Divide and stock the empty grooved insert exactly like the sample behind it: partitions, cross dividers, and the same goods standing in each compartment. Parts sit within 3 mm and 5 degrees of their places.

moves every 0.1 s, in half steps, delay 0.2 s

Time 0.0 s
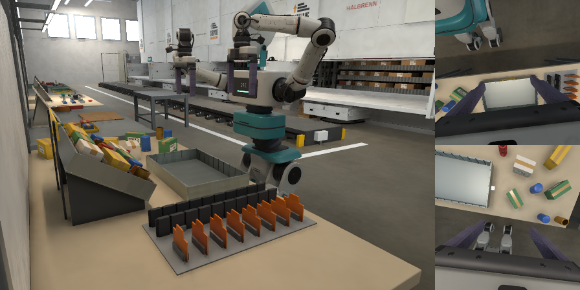C515 R463535615500600500446500584128e451500681 L524527554500600500555500416128e599470548

hold
B500500503
B500500510
B500500519
B500500529
R502500499 L502500499 B500500538
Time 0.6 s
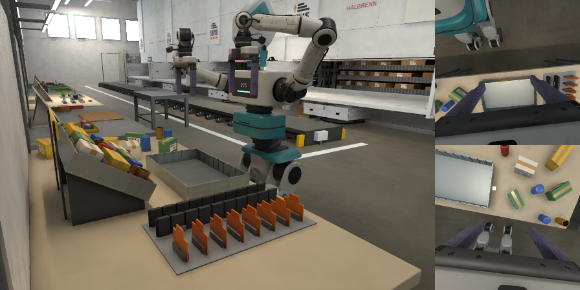C515 R464535613500600500444500583128e451500680 L526527553500600500556500417128e600470548

B500500547
B500500554
R501500497 L502500499 B500500561
B500500567
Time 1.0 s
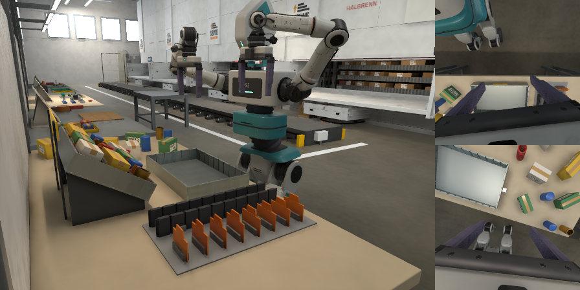C515 R470535601500600500434500575128e449500667 L540527549500600500566500425128e612470553

B500500572
B500500575
L501500502 B500500577
B500500578
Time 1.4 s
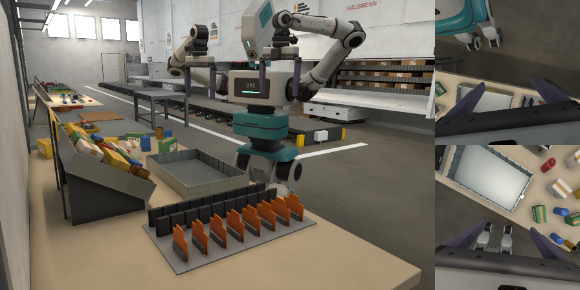C515 R484535581500600500420500559128e450500643 L563527546500600500581500441128e632470564

B500500579
B500500578
B500500575
B500500572
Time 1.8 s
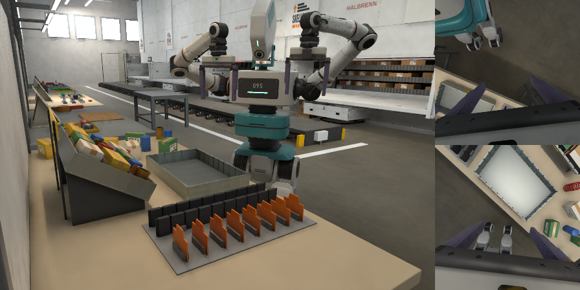C515 R505535564500600500408500538128e456500616 L590527549500600500592500462128e653470583

B500500567
B500500561
B500500554
R498500501 B500500547
